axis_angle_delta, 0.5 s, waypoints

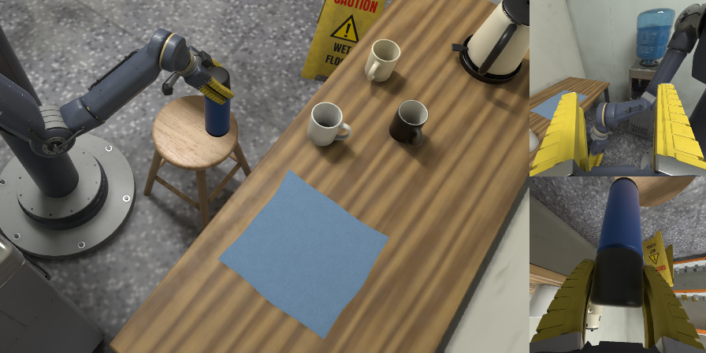R 617 8 801, 54 22 -81, -37 93 0, 69. L 470 76 1157, -20 -98 -7, -98 20 6, 110. Camera 673 -875 2003, 5 45 -89, 100 3 7

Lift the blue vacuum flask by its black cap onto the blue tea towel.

right position: 3.2 -7.5 18.6; rotation: -0.02 -0.03 -1.00 6.7; gripper: 6.0
left position: 0.0 0.0 0.0
